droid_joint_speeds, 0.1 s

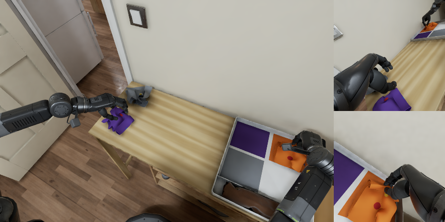R joints 53 20 5 47 -154 53 157, 705 -411 891, 24 0 -97, 97 2 24, 0, tips 14 37 124, 24 50 125, 6 51 125, -10 43 56, -22 42 51. L joints 59 83 -67 115 97 -24 -6, 462 285 993, 24 -33 -91, -81 45 -38, 37, tips 15 -21 124, 24 -72 126, 6 -73 125, -10 -41 66, -21 -39 60. Torso joints 312. Base. Camera 182 -123 1613, 50 31 -81, 47 -88 -5

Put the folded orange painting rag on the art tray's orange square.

[0.15, -0.03, -0.02, -0.38, 0.04, -0.22, -0.13, 1.00, 0.000, 0.000, 0.000, 0.000, 0.000, 0.000, 0.000, 0.000, 0.000, 0.000, 0.000, 0.000, 0.000, 0.000, 0.000, 0.00, 0.00, 0.00, 0.00, 0.00, 0.00, 0.00, 0.62, 0.000, 0.000, 0.000, 0.000, 0.000, 0.000, 0.000, 0.000, 0.000, 0.000, 0.000, 0.000, 0.000, 0.000, 0.000, 0.000, 0.000, 0.000, 0.00]
